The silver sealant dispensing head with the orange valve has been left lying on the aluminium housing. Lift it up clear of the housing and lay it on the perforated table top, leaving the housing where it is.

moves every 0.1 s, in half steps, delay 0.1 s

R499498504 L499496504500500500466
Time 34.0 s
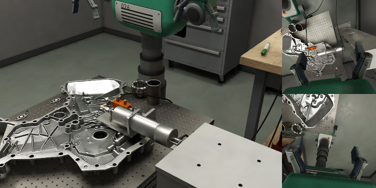C529 R445593579500600500428500570116e400540651 L539577490500600500572500430116e556504572

L492504501500506500500e487504490
L476514496500516500500e472508484
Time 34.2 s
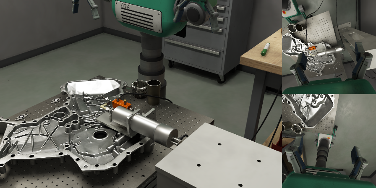C529 R444593579500600500428500570116e400540651 L539577490500600500571500430116e556504572

L459528492500528500500e468512473
L446540486498540500500
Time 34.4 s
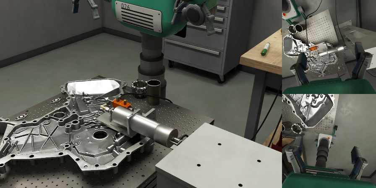C529 R445593579500600500428500570116e399540651 L536579489500600500566500424109e554505571

L438548483498546500500
R502496502 L432552482500550500500
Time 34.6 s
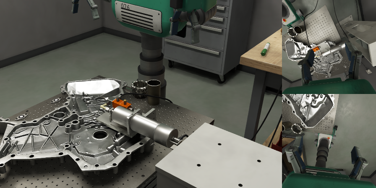C529 R444593579500600500428500570116e399540651 L529585487500600500552500415082e551506568

L428554481500552502500
L426556481500554502500
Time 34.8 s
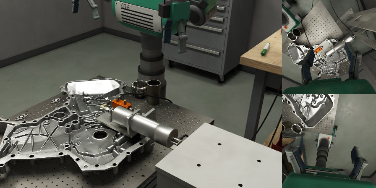C529 R445593579500600500428500570116e400540651 L522591485501600501535500406082e550508562

L428554481498554502500
L428554483498552502500
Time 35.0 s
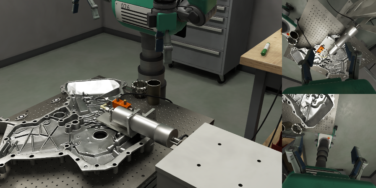C529 R445593579500600500428500570116e400540651 L514597482501600501515501401082e547511556

L428554483500552502500
L428556481500552500500
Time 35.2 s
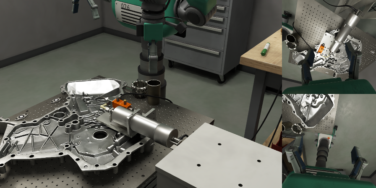C529 R445593579500600500428500570116e400540651 L506604480500600500495500400082e545515551

L432560482498552500500
L438564485498552502500
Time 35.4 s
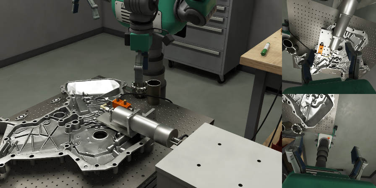C529 R444593579500600500428500570116e400540651 L498610477501600501476501403082e541520545

L451566489500550502500
L467564493500544502500
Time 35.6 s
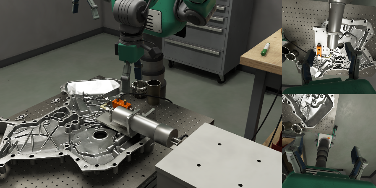C529 R444593579500600500428500570116e400540651 L491618475501600500457501410082e537526539

L481554495498534502500
L490538499498524502500
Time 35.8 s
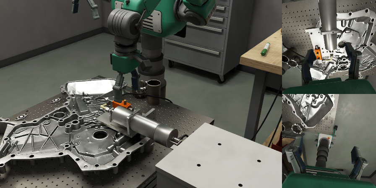C529 R444593579500600500428500570116e400540651 L488625474501600501444501417082e535531535

L495520503500514502500
L501506504500506500500
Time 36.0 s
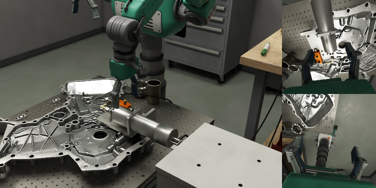C529 R445593579500600500428500570116e400540651 L487629474500600500437500422082e535533533

hold
hold
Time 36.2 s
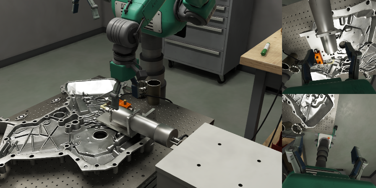C529 R445593579500600500428500570116e400540651 L488630474500600500436500423082e535534532

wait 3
L499492506
hold
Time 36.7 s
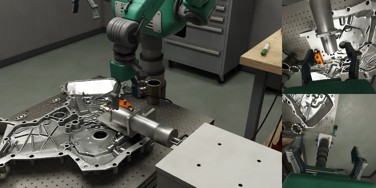C529 R444593579500600500428500570116e400540651 L488630474500600500436500423082e535534532

hold
hold
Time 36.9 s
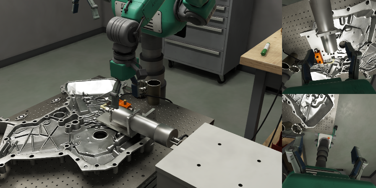C529 R444593579500600500428500570116e400540651 L487629474500600500436500423082e535533533

L502516502
L502538502
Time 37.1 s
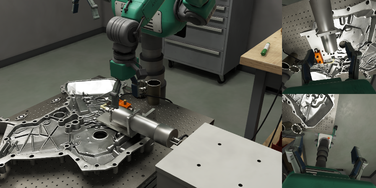C529 R444593579500600500428500570116e400540651 L487629474500600500436500423082e535533533

L500558500
L500568500498500500500
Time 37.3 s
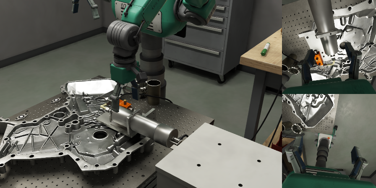C529 R444593579500600500428500570116e400540651 L488633474500600500436500423082e534535531

L500564500
L500552502e478534487
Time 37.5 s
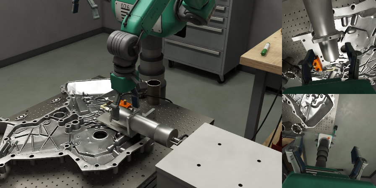C529 R444593579500600500428500570116e400540651 L487641474501600500436500423082e532539529

L500534502
L502520502500500500460
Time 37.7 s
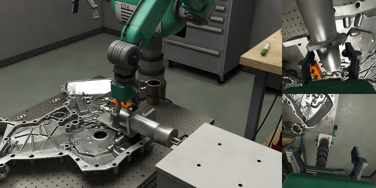C529 R445593579500600500428500570116e400540651 L487648474501600500436500423082e530542528

L502506502500500500460
L499502504500500500460
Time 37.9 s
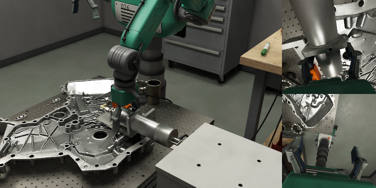C529 R444593579500600500428500570116e400540651 L487651474501600500436500423082e529544527

L499498504
L500496502498500500460
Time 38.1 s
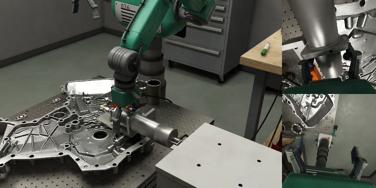C529 R445593579500600500428500570116e400540651 L487651474501600500436500423077e529544527

L500496502498500500460
L500496502500500500490
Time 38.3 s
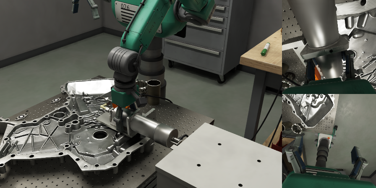C529 R445593579500600500428500570116e400540651 L487651474501600500436500423046e529544527

L500494502500500500490
L500494502500500500490
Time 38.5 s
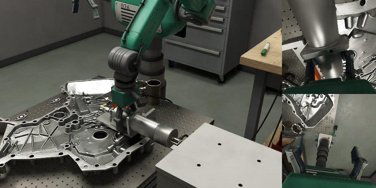C529 R445593579500600500428500570116e400540651 L487651474500600499436500423046e529544527

hold
hold
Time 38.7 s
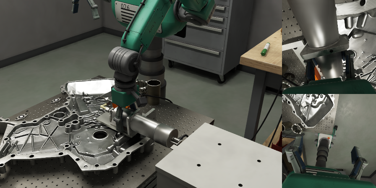C529 R445593579500600500428500570116e400540651 L487651474500600499436499423046e529544527

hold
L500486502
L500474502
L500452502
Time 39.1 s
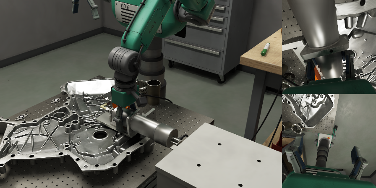C529 R444593579500600500428500570116e400540651 L487651474500600499436499423046e529544527

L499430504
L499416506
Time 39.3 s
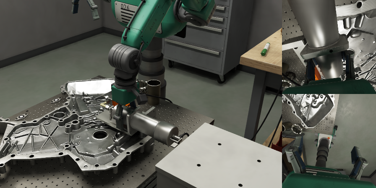C529 R444594578500600501428500570116e400540652 L488647473500600499436499423048e530542528

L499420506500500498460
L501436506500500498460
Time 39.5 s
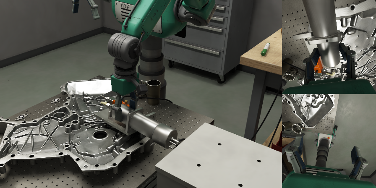C529 R445593579500600500428500570116e400540652 L487639474500600499436499423054e532538530

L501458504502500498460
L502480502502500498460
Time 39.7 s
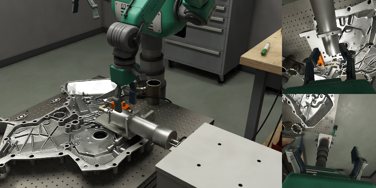C529 R444593579500600500428500570116e399540652 L487632474500600499436499423054e533535532

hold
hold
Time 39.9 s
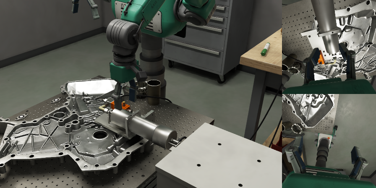C529 R444593579500600500428500570116e400540652 L487631474500600500436500423054e534534532

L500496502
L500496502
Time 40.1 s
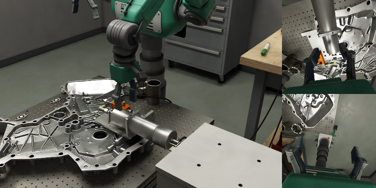C529 R444593579500600500428500570116e400540651 L487631474501600500436500423054e534534532

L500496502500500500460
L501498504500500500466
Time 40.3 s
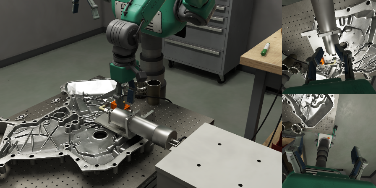C529 R444593579500600500428500570116e400540651 L487631474501600500436500423021e534534532

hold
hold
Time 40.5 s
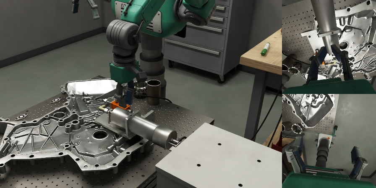C529 R445593579500600500428500570116e400540651 L487631474501600500436500423014e534535532

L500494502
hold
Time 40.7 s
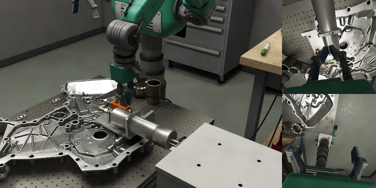C529 R445593579500600500428500570116e400540651 L488631474501600500436500423000e534534532

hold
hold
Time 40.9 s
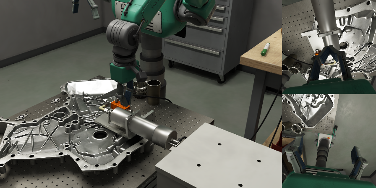C529 R445593579500600500428500570116e400540651 L487631474501600500436500423000e534534532

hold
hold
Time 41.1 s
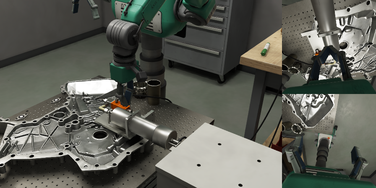C529 R445593579500600500428500570116e400540651 L487631474501600500436500423000e534534532

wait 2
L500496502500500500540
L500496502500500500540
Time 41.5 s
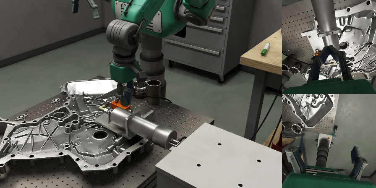C529 R444593579500600500428500570116e400540651 L487631474501600500436500423000e534534532

L501496504500500500540
L501496504500500500540
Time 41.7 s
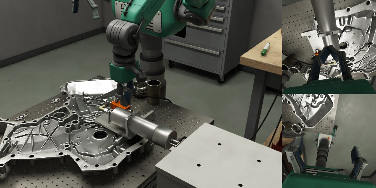C529 R444593579500600500428500570116e400540651 L487631474501600500436500423000e534535532

L502496502500500500540
L500496502500500500540
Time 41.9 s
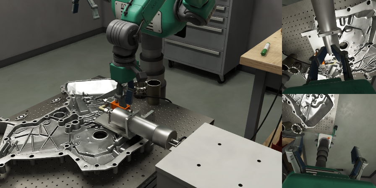C529 R444593579500600500428500570116e400540651 L487631474501600500436500423026e534534532

L499496504498500500538
L499496504
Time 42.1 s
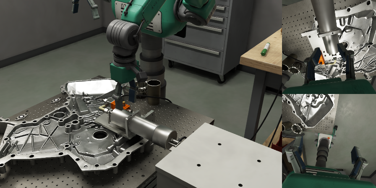C529 R444593579500600500428500570116e400540651 L488631474501600500436501423057e534535532

L499496504500500500500
L500496502
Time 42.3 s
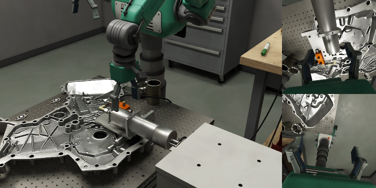C529 R444593579500600500428500570116e400540651 L487631474501600500436500423082e534534532

L502502502
L500518500
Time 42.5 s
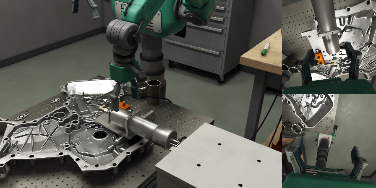C529 R444593579500600500428500570116e400540651 L487631474501600500436500423082e534535532

L498538500
L496556497498500500500
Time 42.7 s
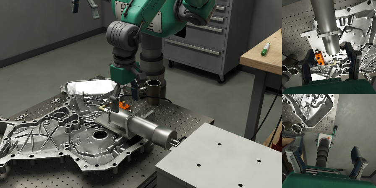C529 R445593579500600500428500570116e400540651 L487633474501600500436500423082e533536531

L497562495
L497556495
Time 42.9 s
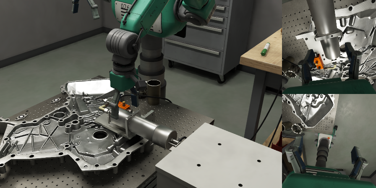C529 R444593579500600500428500570116e400540651 L487639473501600500436500423082e532539530

L498544498
L498528500
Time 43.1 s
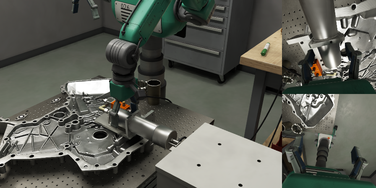C529 R444593579500600500428500570116e400540651 L487646472501600500436500423082e530543527

L500514502500500500460
L500504502500500500460
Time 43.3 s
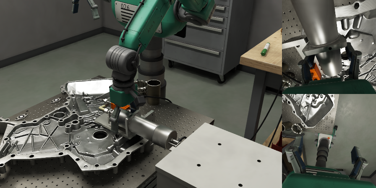C529 R445593579500600500428500570116e400540651 L486650472501600500436500423082e529545526

L500500502500500500460
L500498502498500502460
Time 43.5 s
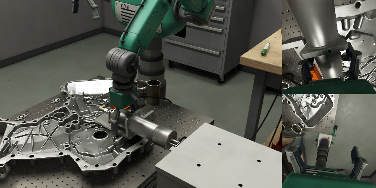C529 R445593579500600500428500570116e400540651 L486651472501600500436501423078e529546526

L499498504498500500460
L499496504500500500490
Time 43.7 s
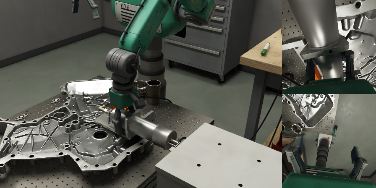C529 R445593579500600500428500570116e400540651 L486652472501600499436500423046e529546526

L499496504500500500490
L501494504500500500490
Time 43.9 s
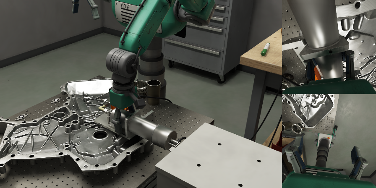C529 R445593579500600500428500570116e400540652 L486652472501600499436500423046e529546526

hold
hold
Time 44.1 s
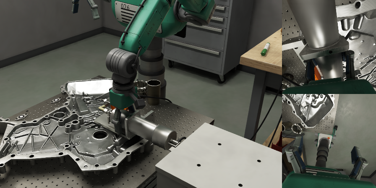C529 R444593579500600500428500570116e400540652 L486652472501600499436500423046e529546526

hold
L499484504
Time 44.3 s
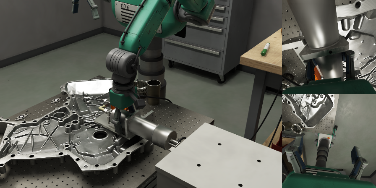C529 R444593579500600500428500570116e400540652 L486652472501600499436500423046e529546526

L499472504
L499452504
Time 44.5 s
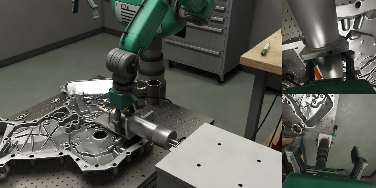C529 R444593579500600500428500570116e400540652 L486652472501600499436500423046e529546526

L499430504
L499410504
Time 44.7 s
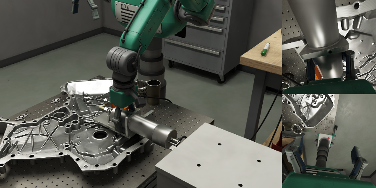C529 R444594578500600501428500570116e400540652 L486649471500600499436499423046e530544527

L499408504
L499424504
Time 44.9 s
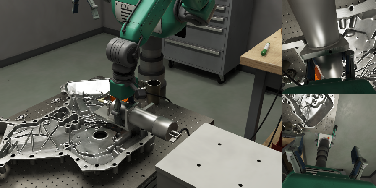C529 R445593579500600500428500570116e400540652 L486642472500600499436499423046e532540529

L499446504
L499466504
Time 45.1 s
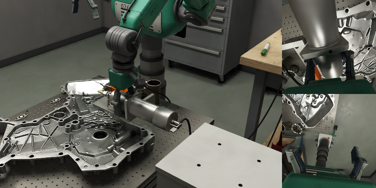C529 R444593579500600500428500570116e399540652 L486634472500600499436499423046e533536531

hold
hold
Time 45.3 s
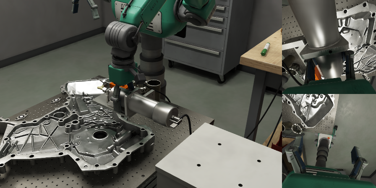C529 R444593579500600500428500570116e399540652 L486632471500600499436499423046e534535531

hold
L501486504503500496500
